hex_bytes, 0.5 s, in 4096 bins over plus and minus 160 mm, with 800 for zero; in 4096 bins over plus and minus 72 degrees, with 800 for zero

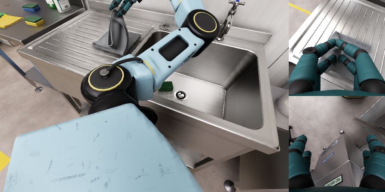R 426 268 -177, 0 100 0, -34 0 94, 112, tips 19 -66 131, 19 66 131, -19 66 131, -19 -66 131. L -121 220 620, -74 67 5, 0 -7 100, 0, tips 19 3 132, 19 -7 132, -19 -8 131, -19 11 131. Camera 1301, 0 80 59, 100 0 0

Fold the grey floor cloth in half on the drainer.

8008008008008008000008008008008008008008008008008008008005CCAC08AD6B686D97CFFF800800800800800800800800800800800800
